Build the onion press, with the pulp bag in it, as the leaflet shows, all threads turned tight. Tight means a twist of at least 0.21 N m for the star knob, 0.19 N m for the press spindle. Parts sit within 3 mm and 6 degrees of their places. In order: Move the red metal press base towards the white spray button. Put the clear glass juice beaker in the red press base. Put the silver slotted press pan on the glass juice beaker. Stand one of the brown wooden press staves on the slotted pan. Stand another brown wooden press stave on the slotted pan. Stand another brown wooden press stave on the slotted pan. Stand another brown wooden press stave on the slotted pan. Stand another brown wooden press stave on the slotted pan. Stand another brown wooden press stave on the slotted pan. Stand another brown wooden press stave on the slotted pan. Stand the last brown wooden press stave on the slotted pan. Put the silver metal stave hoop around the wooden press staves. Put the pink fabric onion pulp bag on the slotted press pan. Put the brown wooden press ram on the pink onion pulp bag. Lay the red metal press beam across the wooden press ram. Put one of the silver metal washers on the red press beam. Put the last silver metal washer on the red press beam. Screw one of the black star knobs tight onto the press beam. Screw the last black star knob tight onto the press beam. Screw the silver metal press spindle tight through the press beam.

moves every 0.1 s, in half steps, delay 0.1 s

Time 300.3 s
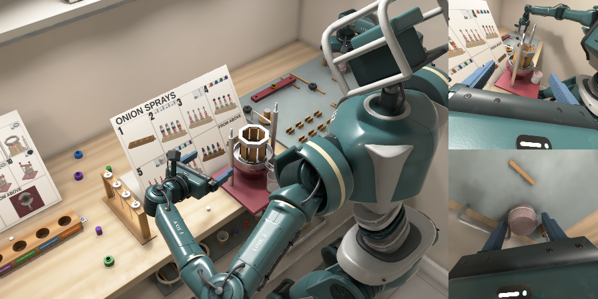C542 R608751654500599517400501499074e638687578 L485712476558520579581500441108e493702369

R500500500500500500496
hold
hold
R500500500500500500496
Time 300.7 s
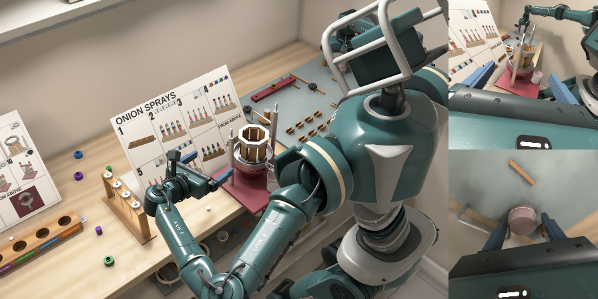C542 R607751654500599517400501499070e638687578 L485712476558520579581500441108e493702369

hold
R500500500500500500496
hold
R500500500500500500496
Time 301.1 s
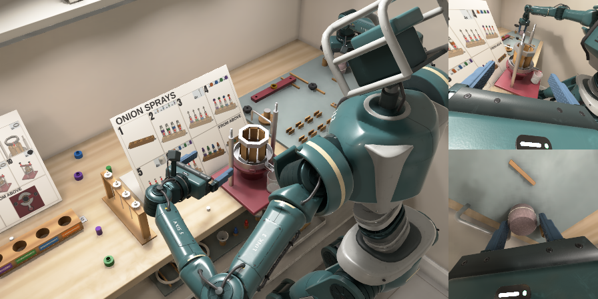C542 R607751654500599517400500499062e638687578 L485712476558520579581500441108e493702369

hold
R500500500500500500496
hold
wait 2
R500480497500500500496
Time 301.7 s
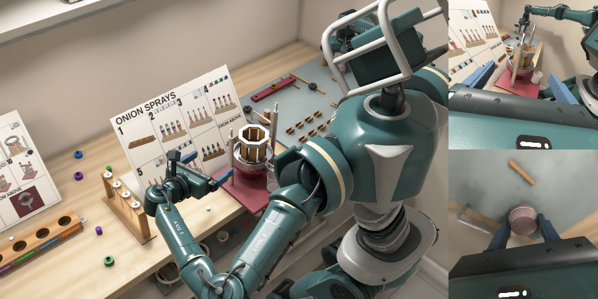C542 R607751654500599517400500499057e639687578 L485712476558520579581500441108e493702369

R498458493
R491442485
R488438477
R482436465
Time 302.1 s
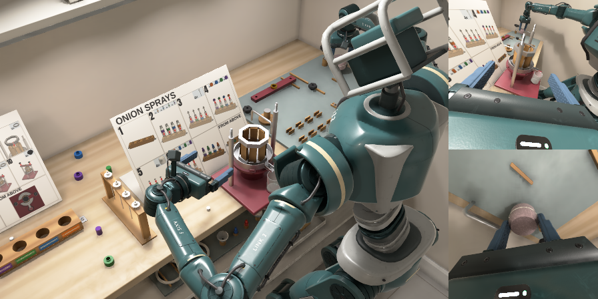C542 R607744653500599517400501499056e641684577 L485712476558520579581500441108e493702369

R477436455
R467440445500502500500e530470491
R460448442500504500500 Le500500500
R454458439500506500500
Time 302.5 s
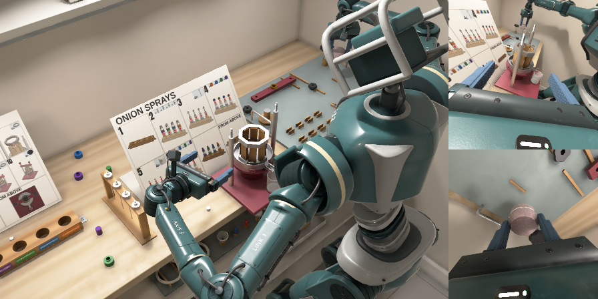C542 R601730642501598518400501500056e649677575 L485711476558520579581500441108e493701369

R449466436500508500500e505484497
R443468433499510502500
R443474430497510500500
R442474432498510499500
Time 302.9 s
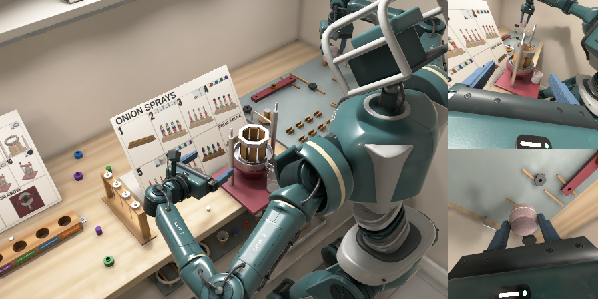C542 R590723629502598518400500506056e649674575 L485712476558520579581500441108e493702369

R443472430500508500500
R443470430500508500500
R445470432499510502500
R443472433499510502500
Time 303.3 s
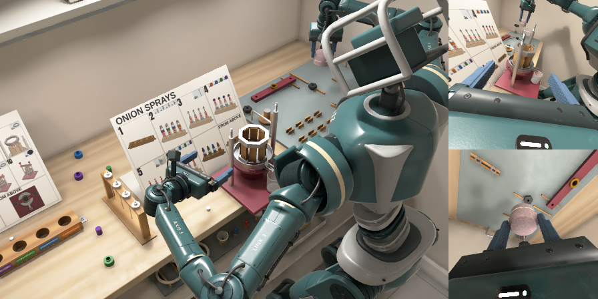C542 R580718616503598518401501512056e646672576 L485712476558520579581500441108e493702369

R445474432500508500500
R443472430500508500500e458476504
R443472430500508500500
R443474430500510500500
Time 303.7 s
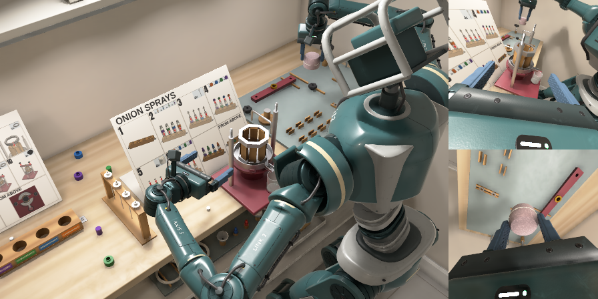C542 R566711600504598518402500520056e636667577 L485712476558520579581500441108e493702369

R443478430498510499500
R442480432499510502500
R442486432499510502500
R440490431500510500500
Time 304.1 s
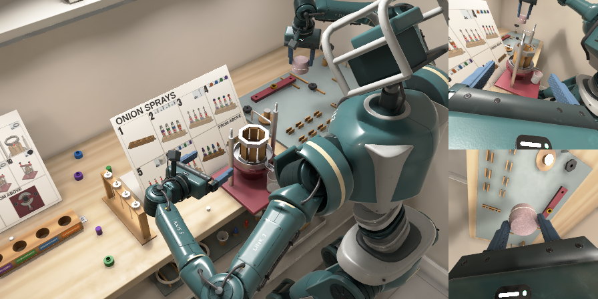C542 R554706585505598517404500527056e624664577 L485712476558520579581500441108e493702369

R440492431500510500500e434480490
R439492430500510500500
R442492429500510500500
R442492429500510500500
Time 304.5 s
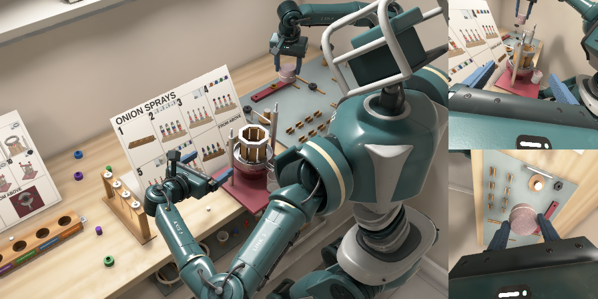C542 R541705570507598517406501534056e610660574 L485712476558520579581500441108e493702369

R442492429499510502500e433474471
R442494432499510502500e435464465
R442496432500512500500
R442496429500510500500
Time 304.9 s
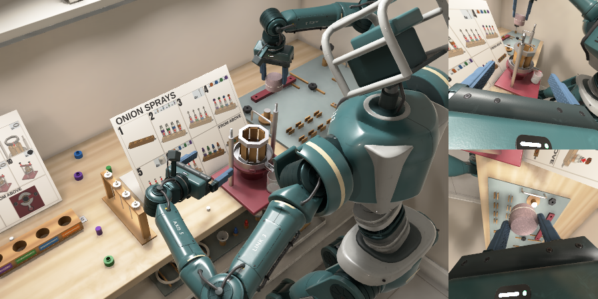C542 R529703555508598516409501541056e595655567 L485712476558520579581500441108e493702369

R444496426502510501500
R448496424500508503500
R452496422502508504500
R459500420503508503500
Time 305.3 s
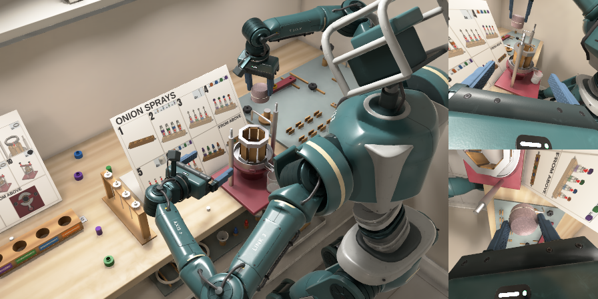C542 R518703539508598515412500548056e581654558 L485712476558520579581500441108e493702369

R468502422503506503500
R479504421500504503500
R491504426500504503500
R506510433
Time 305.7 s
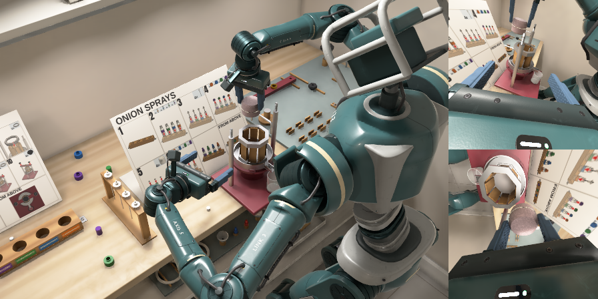C542 R512703525508598517414498551056e574653551 L485712476558520579581500441108e493702369

R513516443
R512524460
R509528476e492504494
R503520490
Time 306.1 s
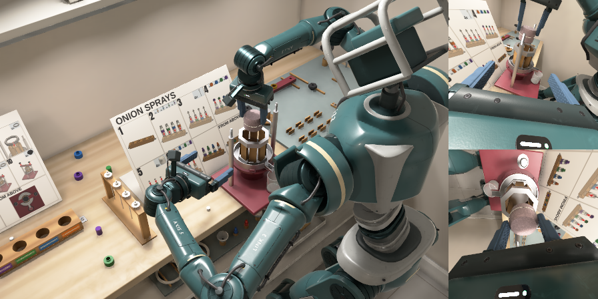C542 R514708512507598517415497552056e571653547 L485712476558520579581500441108e493702369

hold
hold
hold
R502502501
R500506503
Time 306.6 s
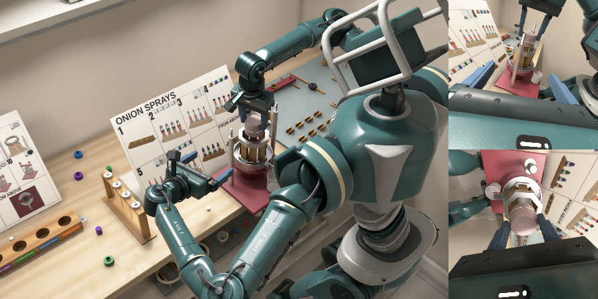C542 R514709512507598517415497552056e571653547 L485712476558520579581500441108e493702369

R500508503
R499510502
R499512502
R500514500
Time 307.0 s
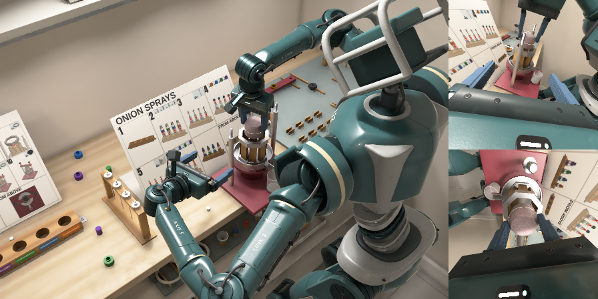C542 R514712512507598517415497552056e571655548 L485712476558520579581500441108e493702369

R500514500
R500514500
R500514500
R500514500
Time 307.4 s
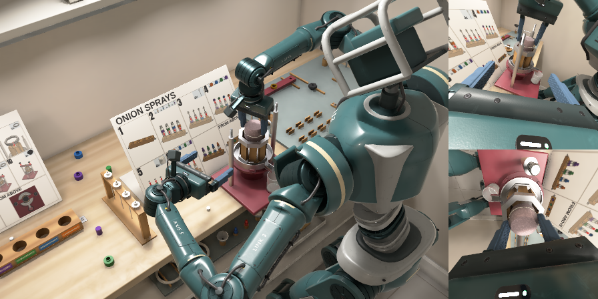C542 R514715512507598517415497552056e570656548 L485712476558520579581500441108e493702369

R500514500
R498512499
R498510499
R500506500
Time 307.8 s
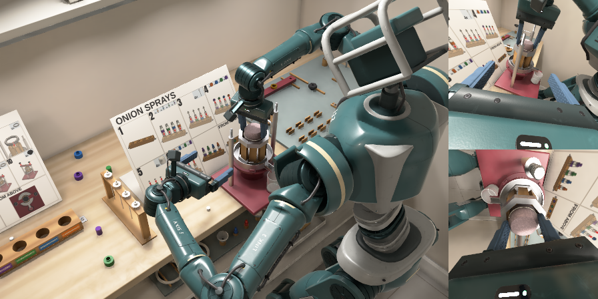C542 R514718512507598517415497552056e570657548 L485712476558520579581500441108e493702369

R500504500
hold
hold
hold
R500500500500500500515
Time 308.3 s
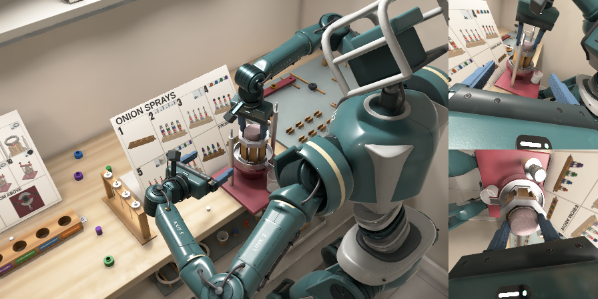C542 R514718512507598517415497552056e570658548 L485712476558520579581500441108e493702369

R500500500500500500510
hold
hold
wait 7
R500480503
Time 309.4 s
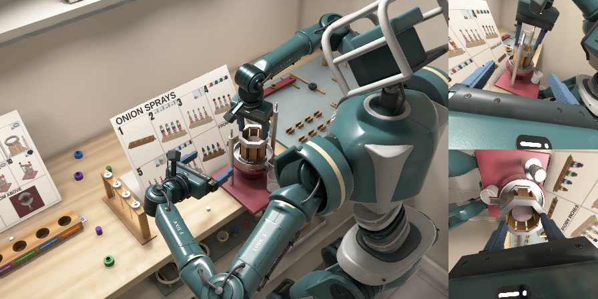C542 R514718512507598517415497552066e570658548 L485712476558520579581500441108e493702369

R501460508500500500497
R499448517497506500507
R499446527493512502506
R501448537489516504506
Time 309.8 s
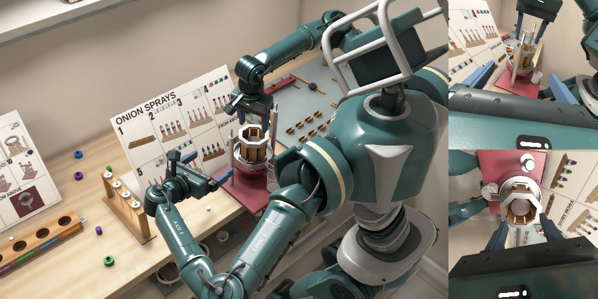C542 R514711514507598516415498553063e571655549 L485712476558520579581500441108e493702369

R506452549489520504506
R516464559491526505500
R524478569495530506496
R533492573496530505500
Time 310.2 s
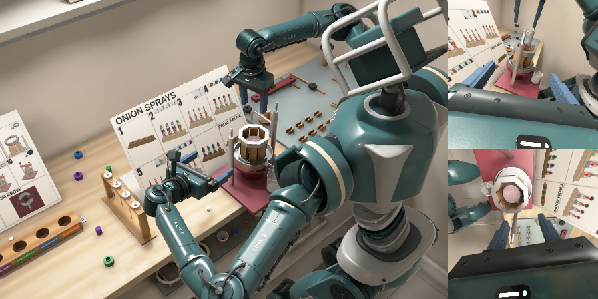C542 R516701525505600507426499568054e581652557 L485712476558520579581500441108e493702369

R536498576496530505497
R537506574496530505500
R535512575497532503497
R532524572497530503500
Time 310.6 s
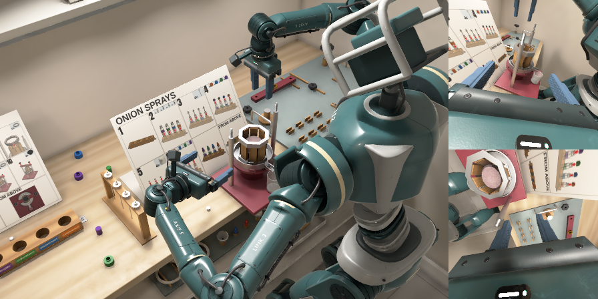C542 R523701541503600503443499582048e594654566 L485712476558520579581500441108e493702369

R526534570499526502500
R521546569499524502500e536520522
R517552568499524502496
R515556567499526502500
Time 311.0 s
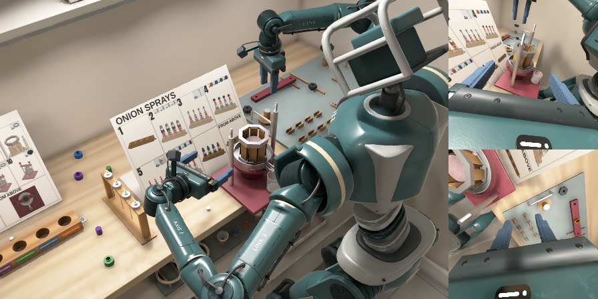C542 R528708554502600501458499591048e600658570 L485712476558520579581500441108e493702369

R515556564499524502500
R510560560499522502500
R507564555499522502496
R502568545499520502500
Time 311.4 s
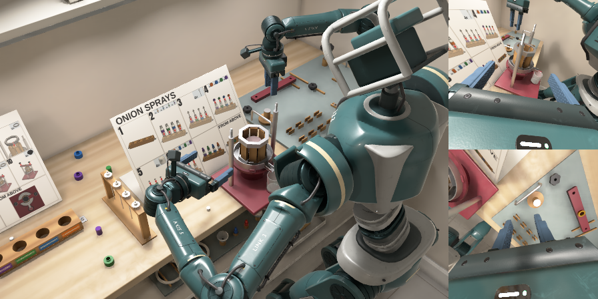C542 R531722570501600500477500597040e606666575 L485712476558520579581500441108e493702369

R497572536500518500500
R494572526500514500500
R493566518502510501496
R494558511
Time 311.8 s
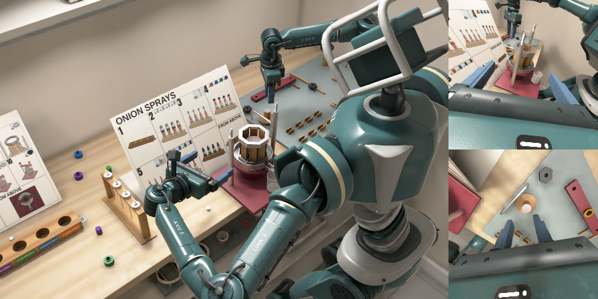C542 R530736577501600499489501599036e605674575 L485712476558520579581500441108e493702369

R495546506
R497526503
R500510500
R500500500500500500500
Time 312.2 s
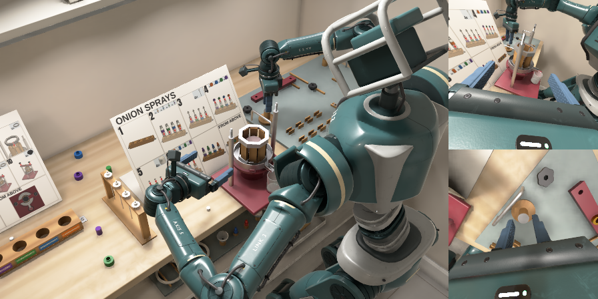C542 R529745578500600500490500600036e604677575 L485712476558520579581500441108e493702369

R500500500
hold
hold
R500504500
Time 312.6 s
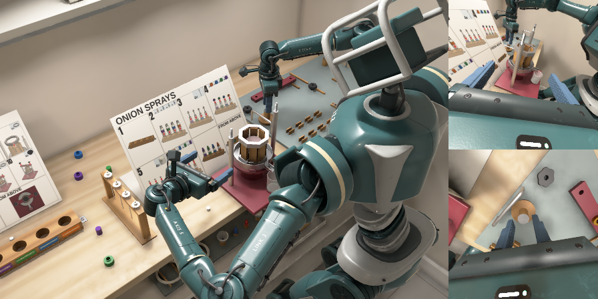C542 R529745578500600499490501600036e604677575 L485712476558520579581500441108e493702369

R500510500500500500503
R500518500
R500522500500500500496
R499526502
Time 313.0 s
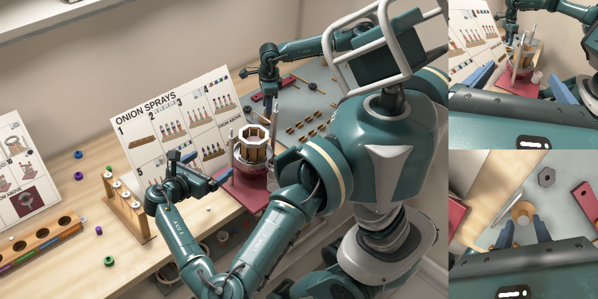C542 R529748578500600499490501600038e603679575 L485712476558520579581500441108e493702369

R499524502
R499520502
R498514499
R498508499
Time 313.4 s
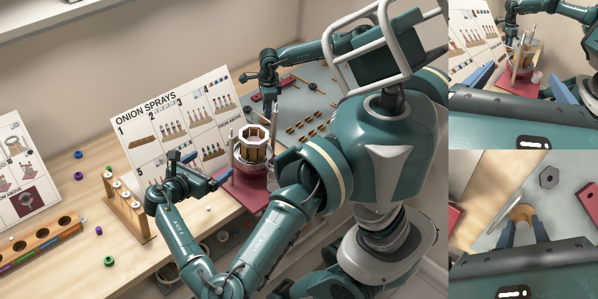C542 R529752578500600499490501600034e603681575 L485712476558520579581500441108e493702369

hold
R500500500500500500503
hold
R500500500500500500496
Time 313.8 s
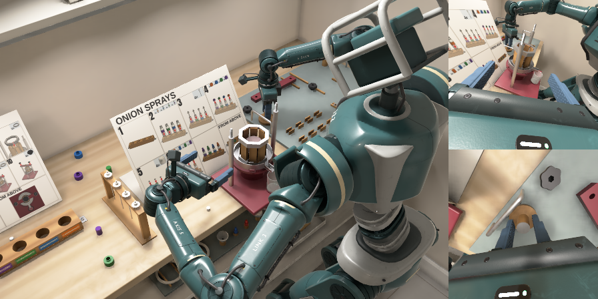C542 R529753578500600499490501600037e603681575 L485712476558520579581500441108e493702369

R502500501500500500496
hold
R500500500
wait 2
R500500500500500500494
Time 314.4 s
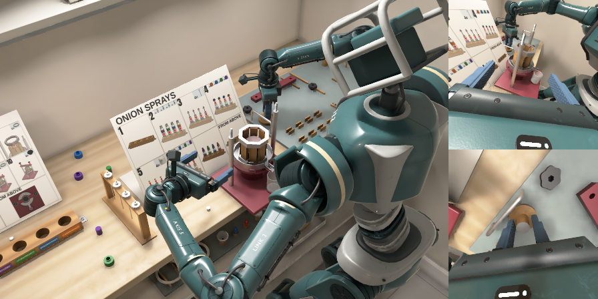C542 R529753578500600499490501600033e603681575 L485712476558520579581500441108e493702369

hold
R500500500500500500494
R500500500500500500494
R500500500500500500494
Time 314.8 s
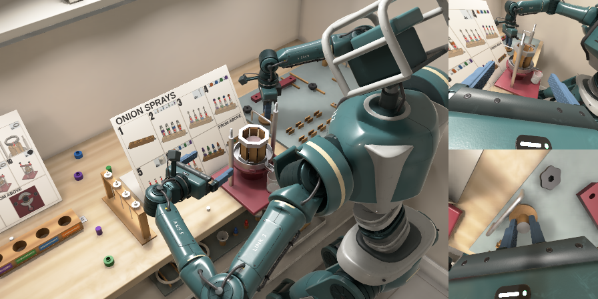C542 R529753578500600499490501600024e603681575 L485712476558520579581500441108e493702369

hold
R500500500500500500494
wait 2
R502492501
R503484503
R505480507
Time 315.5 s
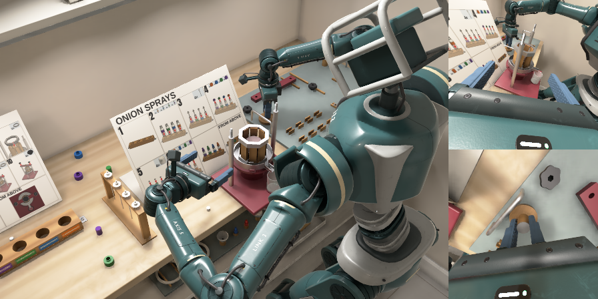C542 R529751578500600499490501600023e603680575 L485712476558520579581500441108e493702369

R508482506
R509482508
R508484506
R505490504
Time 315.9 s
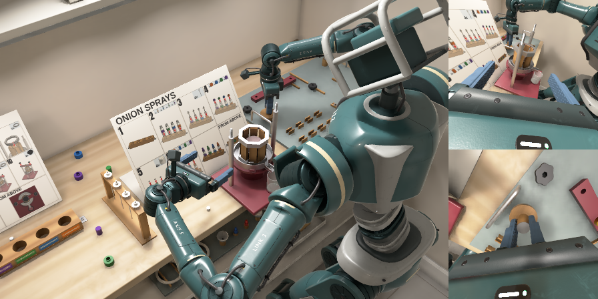C542 R531748580500600499490501600023e605679576 L485712476558520579581500441108e493702369

hold
hold
R503480500e503482500
R504460498
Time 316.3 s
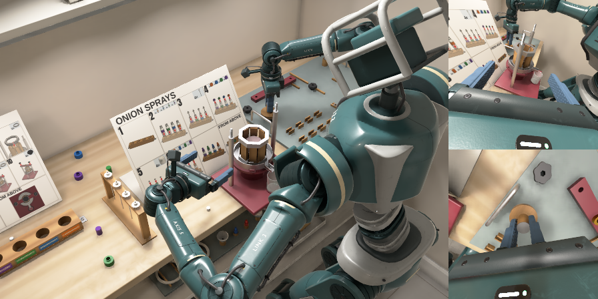C542 R532746580500600499490501600023e606677576 L485712476558520579581500441108e493702369

R505442497
R506438489
R508430481500498500500
R510430469500496500500
